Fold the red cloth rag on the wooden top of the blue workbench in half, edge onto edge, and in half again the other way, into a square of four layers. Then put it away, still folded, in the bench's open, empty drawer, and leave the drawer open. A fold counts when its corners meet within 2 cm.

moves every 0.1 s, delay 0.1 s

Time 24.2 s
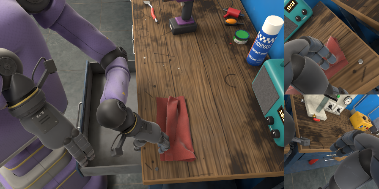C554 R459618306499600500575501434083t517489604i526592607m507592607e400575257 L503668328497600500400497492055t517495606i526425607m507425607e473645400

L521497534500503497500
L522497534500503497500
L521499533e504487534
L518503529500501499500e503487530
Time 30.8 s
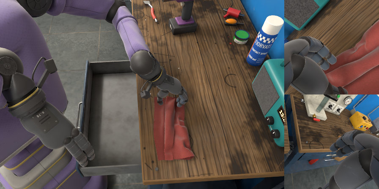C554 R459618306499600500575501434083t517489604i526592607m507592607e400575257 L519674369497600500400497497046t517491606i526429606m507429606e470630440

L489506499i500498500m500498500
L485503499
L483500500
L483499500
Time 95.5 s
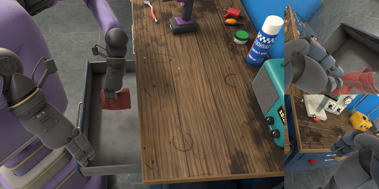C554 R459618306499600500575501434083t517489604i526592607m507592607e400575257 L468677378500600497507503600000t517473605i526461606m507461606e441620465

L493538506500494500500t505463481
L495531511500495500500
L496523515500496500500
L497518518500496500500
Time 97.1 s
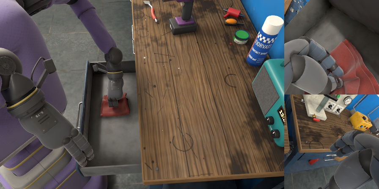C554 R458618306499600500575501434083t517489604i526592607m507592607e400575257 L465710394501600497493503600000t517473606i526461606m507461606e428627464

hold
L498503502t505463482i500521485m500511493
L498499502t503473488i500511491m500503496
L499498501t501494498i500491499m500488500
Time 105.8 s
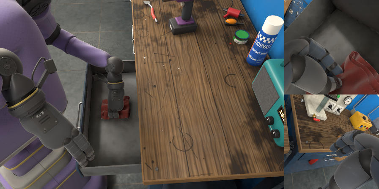C554 R459618306499600500575501434083t517489604i526592607m507592607e400575257 L466710381500600497493503600000t516471606i526457606m507457607e406652437

L499485501
L499482501m500514492
L499478500
L498473500
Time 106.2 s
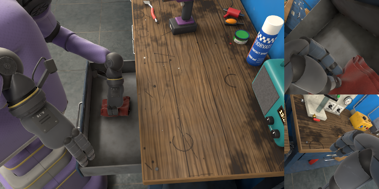C554 R459618306499600500575501434083t517489604i526592607m507592607e400575257 L466703381500600497493503600000t515471605i526457607m507457607e406651440

L499470500
L499468499e502498504
L499470499e502500502
L498476499e503499503
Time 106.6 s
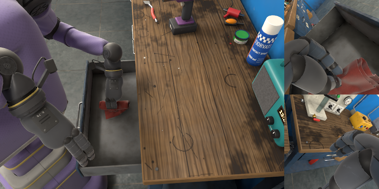C554 R459618306499600500575501434083t517489604i526592607m507592607e400575257 L467690381500600497493503600000t515471605i526457607m507457607e406650442

L498485500
hold
hold
hold
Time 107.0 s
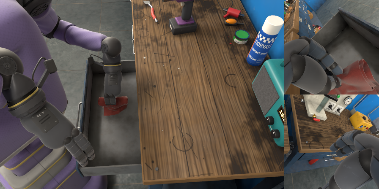C554 R459618306499600500575501434083t517489604i526592607m507592607e400575257 L466687381500600497493503600000t515471605i526457607m507457607e407649443

hold
L499499500
hold
hold
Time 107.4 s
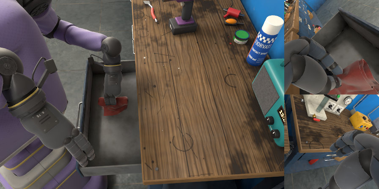C554 R459618306499600500575501434083t517489604i526592607m507592607e400575257 L466687381500600497493503600000t515471605i526457607m507457607e407649443

hold
hold
hold
hold
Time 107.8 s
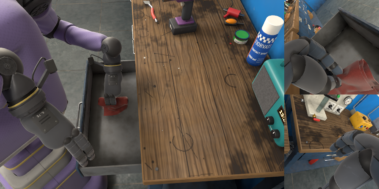C554 R459618306499600500575501434083t517489604i526592607m507592607e400575257 L466687381500600497493503600000t515471605i526457607m507457607e407649443

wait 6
L499499499505499500500
L499500499510499500500
L499501498514500501500
L499503498516500501500
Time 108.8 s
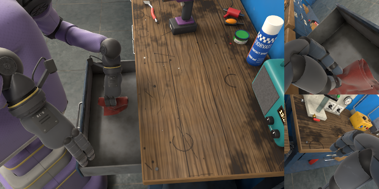C554 R459618306499600500575501434083t517489604i526592607m507592607e400575257 L466688381499599510493490599000t515471605i526457607m507457607e411650442

L500503498518500501500
L499502498518500501500
L499502498516500501500
L499503496513500501500
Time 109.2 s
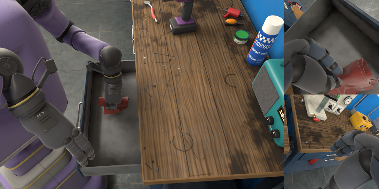C554 R459618306499600500575501434083t517489604i526592607m507592607e400575257 L466689381497594535493465593000t516471605i526457607m507457607e421653439

L500507487508500500500
L501511479
L500512475499500500500
L500511475497500500500e502510479
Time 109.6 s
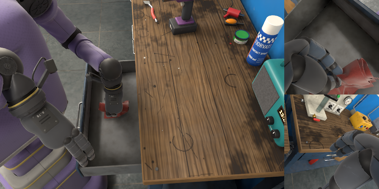C554 R459618306499600500575501434083t517489604i526592607m507592607e400575257 L467694373497591541494459591000t516471605i526457607m507457607e426657432

L501509475493500499500
L501508475489500499500
L500508475487500499500
L500507475487500499500
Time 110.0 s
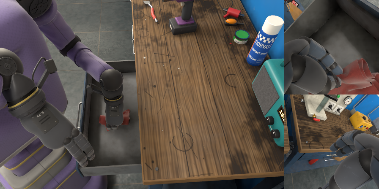C554 R459618306499600500575501434083t517489604i526592607m507592607e400575257 L468699362498596528493472596000t516471605i526457607m507457607e424659426

L500506478489500499500
L500504483491500499500
L500502490
hold
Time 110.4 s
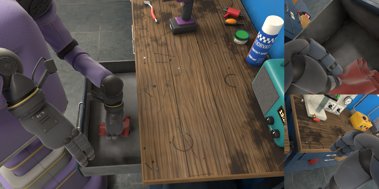C554 R459618306499600500575501434083t517489604i526592607m507592607e400575257 L468701354499599516493484598000t516471605i526457607m507457607e423661424

hold
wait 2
L499501495495500499500
L499503489490501499500
L500505484486501499500
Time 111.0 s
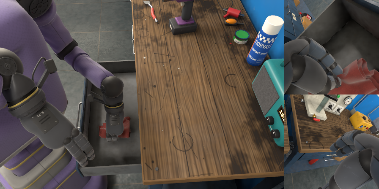C554 R459618306499600500575501434083t517489604i526592607m507592607e400575257 L468702352499599511493489599000t516471605i526457607m507457607e421661424

L500506480484500499500
L500506478483500499500
L500505479484500499500
L500505483490500499500e503502496
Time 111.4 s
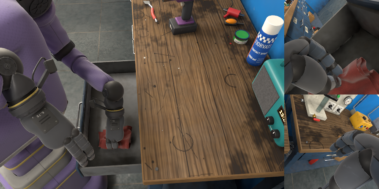C554 R459618306499600500575501434083t517489604i526592607m507592607e400575257 L469705343501599488493512599000t515470605i526457607m507457607e419661422

L500507487e510501498
L500509493504500500500e511501495
L500508497510500500500
L499506499511500501500
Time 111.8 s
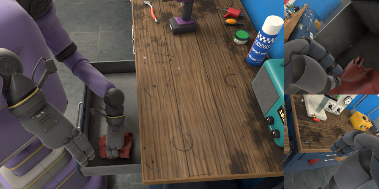C554 R459618306499600500575501434083t517489604i526592607m507592607e400575257 L469708339501599484493516599000t515470605i526457607m507457607e422661421

L499504500509500501500
L499502501505500500500
hold
hold
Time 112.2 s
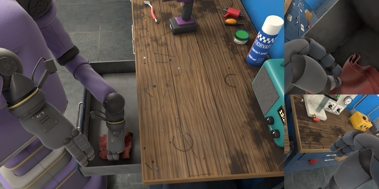C554 R459618306499600500575501434083t517489604i526592607m507592607e400575257 L469710339500600497493503600000t515470605i526457606m507457607e424662418

hold
Lt506465481
L499498501t504475489i500513491m500505496
L499498500t502499499i500492499m500488500
L499499499t501516500i500479500m500480500
L499499497t501520501i500476500m500477500
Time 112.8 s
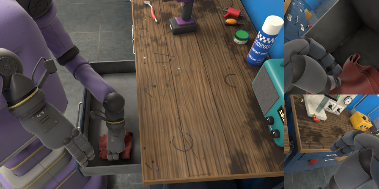C554 R459618306499600500575501434083t517489604i526592607m507592607e400575257 L469710339500600497493503600002t516469605i526451606m507451606e424662417

L499499497m500483500
L499498497t500507500i500493500m500493500
L499498498
L499499498
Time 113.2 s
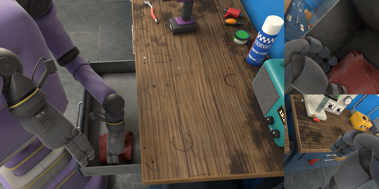C554 R459618306499600500575501434083t517489604i526592607m507592607e400575257 L469710337500600497493503600041t517488606i526432606m507432606e424663417

L499498498
L499490498
L499481499
L499478501
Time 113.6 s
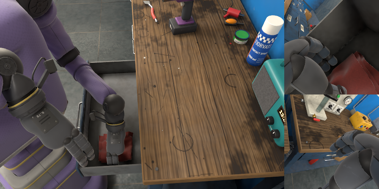C554 R459618306499600500575501434083t517489604i526592607m507592607e400575257 L469709337500600497493503600040t517488606i526432607m507432607e424663416

L499477503
L498473507
L498468511499500500500e500498508
L497465515497500500500e499497511
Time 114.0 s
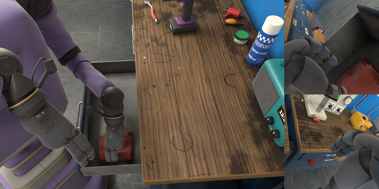C554 R459618306499600500575501434083t517489604i526592607m507592607e400575257 L469697338500600497493503600040t517488606i526432607m507432607e425662419

L497463519496500500500e499495516
L497467527495500500500
L496473535494500500500
L496479542493500499500
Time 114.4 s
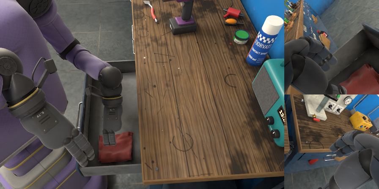C554 R459618306499600500575501434083t517489604i526592607m507592607e400575257 L469682348501599490493510599040t517488606i526432607m507432607e423658430

L496483545492500499500e477479538
L496486545492500500500e474478534
L496488543492500500500e475478529
L496489534494500499500e479481521
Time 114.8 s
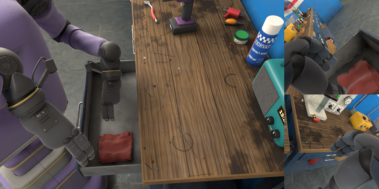C554 R459618307499600500575501434083t517489604i526592607m507592607e400575257 L468676365501598480493520598040t517488606i526432607m507432607e415651442

L497492524496500499500e485487513
L498495513497500500500
hold
hold
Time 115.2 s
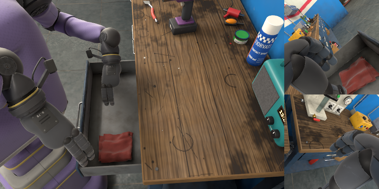C554 R459618306499600500575501434083t517489604i526592607m507592607e400575257 L467673376502596472493528596040t517488606i526432607m507432607e407645449

hold
hold
L497506509502500500500t500495500i500505500m500505500
L496514519503500500500t501490499i500506499m500504499
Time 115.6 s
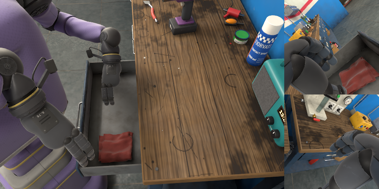C554 R459618306499600500575501434083t517489604i526592607m507592607e400575257 L467674377502596474493526596038t517487606i526433607m507433607e407644449

L496519526503500500500t500496500i500504500m500504500
L495523531504500500500t501489498i500508498m500504499
L495525533505500500500t500501500i500500501m500500501
L495526532505500500500i500499500m500499500
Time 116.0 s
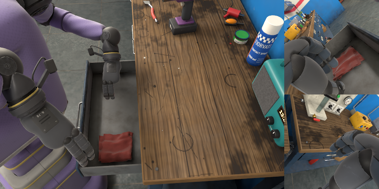C554 R459618307499600500575501434083t517489604i526592607m507592607e400575257 L465684390501598479493521598023t518478605i526439606m507439606e401640452

L496525528504500500500t499505501
L496524524504500500500
L496523520504500500500
L496523518503500500500
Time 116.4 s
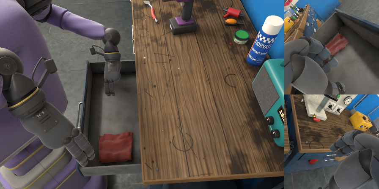C554 R459618306499600500575501434083t517489604i526592607m507592607e400575257 L464695401501599485493515599030t517482606i526437606m507437606e399638453

L497523516503500500500
L498523515
L498521513502500500500
L498517510502500500500
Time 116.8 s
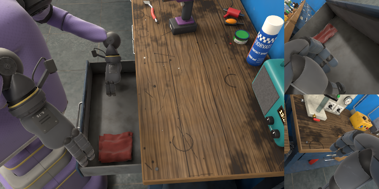C554 R459618306499600500575501434083t517489604i526592607m507592607e400575257 L463705408501599488493512599030t517483606i526437606m507437606e399639452

L499508505
L499501502501500500500
hold
hold
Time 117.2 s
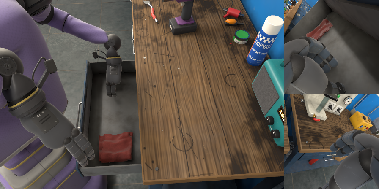C554 R459618306499600500575501434083t517489604i526592607m507592607e400575257 L463708410501599490493510599030t517483606i526437606m507437606e400639452

L500491490t500498500e500502498
L502482480501500500500t501491499i500505499m500502500e501503498
L504476471502500500500t500498500i500503500m500503500e505504498
L505474464503500500500t501489498i500507499m500503500
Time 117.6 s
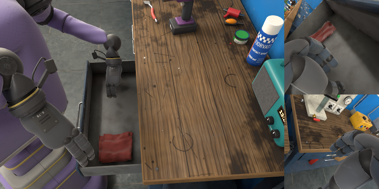C554 R459618306499600500575501434083t517489604i526592607m507592607e400575257 L464702402501600491493509599023t517478605i526439606m507439606e400640451

L505480458t499502500i500500501m500500501
L503488454501500500500
L503493451501500500500
L503496451502500500500e517524474
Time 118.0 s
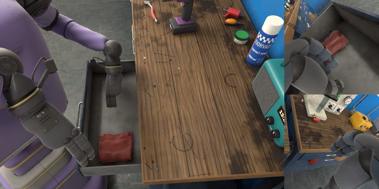C554 R459618306499600500575501434083t517489604i526592607m507592607e400575257 L466697385500600494493506600023t517478605i526440607m507440607e405644448

L503497451e517525469
L502496450501500500500
L503496451501500500500t500501500
L503497452501500500500
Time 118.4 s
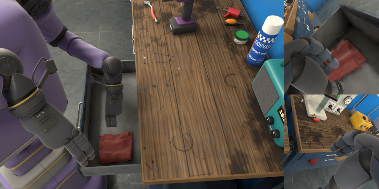C554 R459618306499600500575501434083t517489604i526592607m507592607e400575257 L468696361500600496493504600025t517480605i526439607m507439607e415657433

L502498454501500500500
L502500457
L502507466e518507479
L501514476e513503488
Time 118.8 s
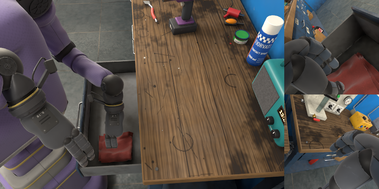C554 R459618306499600500575501434083t517489604i526592607m507592607e400575257 L469697343500600497493503600025t516480605i526439607m507439607e422662420

L500518485500500499500
L499519489
L499517493500500500500
L500514497
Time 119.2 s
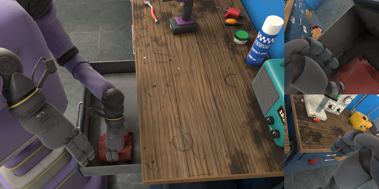C554 R459618306499600500575501434083t517489604i526592607m507592607e400575257 L470706338500600498493502600025t516480605i526439607m507439607e424663416

L500513500
L499512500
L499507500
L499502500
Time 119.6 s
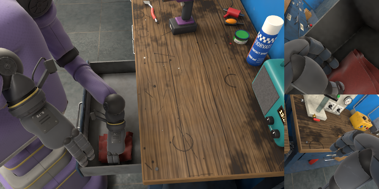C554 R459618306499600500575501434083t517489604i526592607m507592607e400575257 L470711338500600498493502600025t516480605i526439607m507439607e424663416

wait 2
L499502500
L499504500e504500503
Le505499504
L499504502t501499501
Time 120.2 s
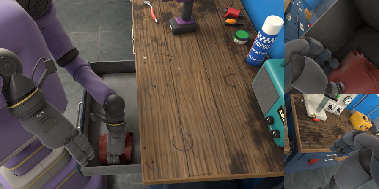C554 R458618306499600500575501434083t517489604i526592607m507592607e400575257 L470711337500600498493502600026t516481605i526439607m507439607e425663416

Lt501499501
hold
Lt501494500i500506499m500506499
L498504501t500494500i500506500m500506500
L498503501i500506500m500506500
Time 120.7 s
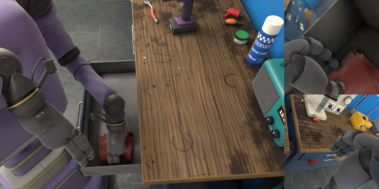C554 R458618306499600500575501434083t517489604i526592607m507592607e400575257 L470711337501600498493502600021t517479606i526442607m507442607e425663417

Lt500495500i500505500m500505500
Lt501495500i500506500m500506500
L498503502t501495500i500506500m500506500
Lt501495500i500506500m500506500
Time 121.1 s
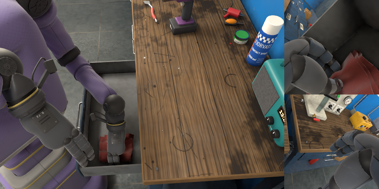C554 R459618306499600500575501434083t517489604i526592607m507592607e400575257 L470711337500600498493502600010t516474606i526449607m507449607e425662417

Lt501494500i500506500m500506500
L499503502t501499499i500506499m500506499
Lt501499499i500507499m500507499
Lt501491497i500505497m500504498
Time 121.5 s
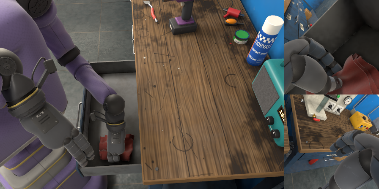C554 R459618306499600500575501434083t517489604i526592607m507592607e400575257 L470711338500600497493503600004t516473606i526453607m507453607e425662417

L498503503t503476492i500513492m500507496
Lt505465484i500520486m500511493
L499503502t506463480i500523484m500513492
hold
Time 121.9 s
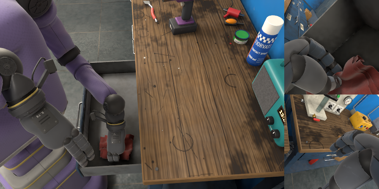C554 R459618306499600500575501434083t517489604i526592607m507592607e400575257 L470711338500600497493503600000t516470605i526455607m507455607e425662417

hold
L499496502
L499489502
L499484502
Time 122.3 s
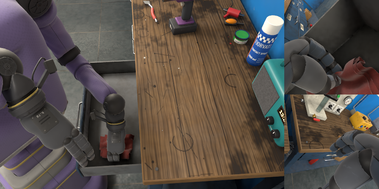C554 R459618306499600500575501434083t517489604i526592607m507592607e400575257 L470709338500600497493503600000t516469605i526455607m507455607e425662418

L498482502
L498477502
L499471503
L499467503e504500500
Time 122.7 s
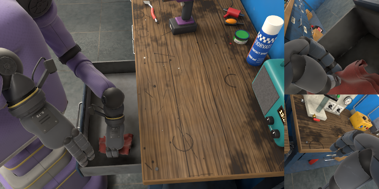C554 R459618306499600500575501434083t517489604i526592607m507592607e400575257 L470700339500600497493503600000t516469605i526455607m507455607e426662419

L498466503e504500499
L498471503
L499477503
L499487502
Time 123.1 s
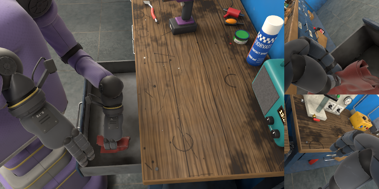C554 R459618306499600500575501434083t517489604i526592607m507592607e400575257 L470687340500600497493503600000t516469605i526455607m507455607e428661420

hold
L499498500
hold
hold
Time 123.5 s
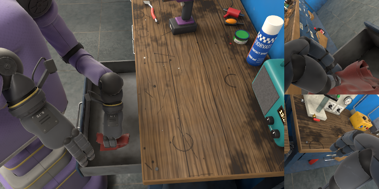C554 R459618306499600500575501434083t517489604i526592607m507592607e400575257 L470686340500600497493503600000t516469605i526455607m507455607e428661420

hold
hold
hold
hold
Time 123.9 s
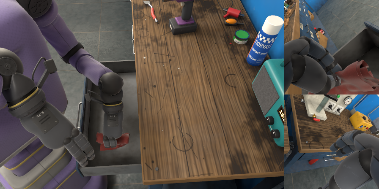C554 R459618306499600500575501434083t517489604i526592607m507592607e400575257 L470686340500600497493503600000t516469605i526455607m507455607e428661420

hold
hold
hold
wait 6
L497499512
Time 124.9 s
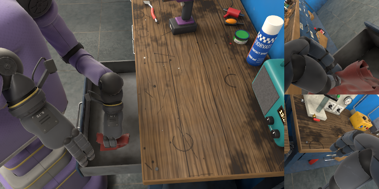C554 R459618306499600500575501434083t517489604i526592607m507592607e400575257 L470686340500600497493503600000t516469605i526455607m507455607e428661420

L496498526501500500500
L496497539
L495497546501500500500e485485536
L494498549e481482537
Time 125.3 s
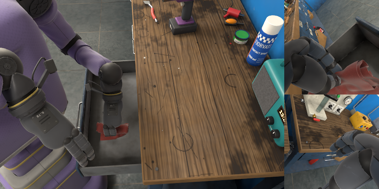C554 R459618307499600500575501434083t517489604i526592607m507592607e400575257 L468686355500600499493501600000t516469605i526455607m507455607e424657433

L494498550501500500500e480479537
L495497550502500500500e480476535
L495497550e479474532
L494497550e478472529
